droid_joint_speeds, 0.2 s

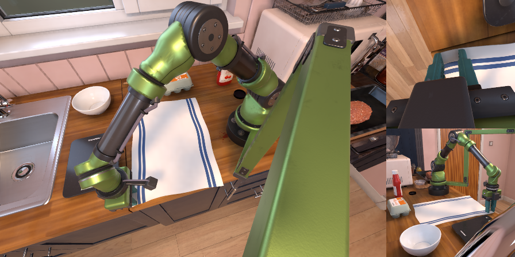R joints -52 44 13 88 -27 58 14, 234 423 19, 0 -1 -100, 65 -76 1, 26. Camera 15 436 537, 28 -51 -81, -88 -47 0

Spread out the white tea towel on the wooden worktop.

[0.03, 0.04, 0.02, 0.02, 0.04, -0.09, 0.02, 0.69]
